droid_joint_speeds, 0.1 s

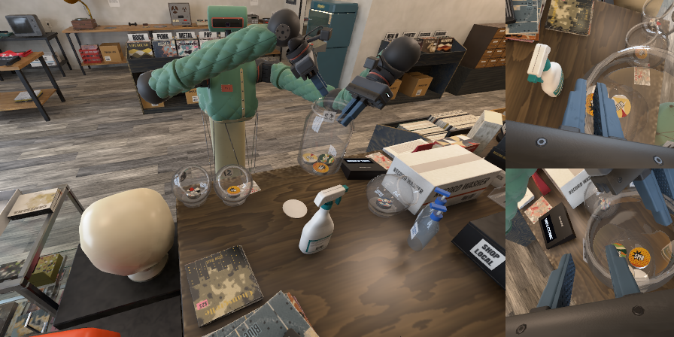R joints 103 20 -72 78 -78 73 -1, 885 121 461, 24 61 -75, 91 -42 -6, 36. L joints 86 19 -37 59 -92 101 -47, 1005 127 412, 9 -65 -75, -100 -8 -6, 10. Torso joints 735. Camera 1498 -296 717, -74 23 -63, 29 96 1

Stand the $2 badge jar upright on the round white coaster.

[-0.09, -0.08, -0.05, -0.04, -0.08, -0.10, -0.01, 0.67, 0.00, 0.00, 0.00, 0.00, 0.00, 0.00, 0.00, 1.00, 0.000]
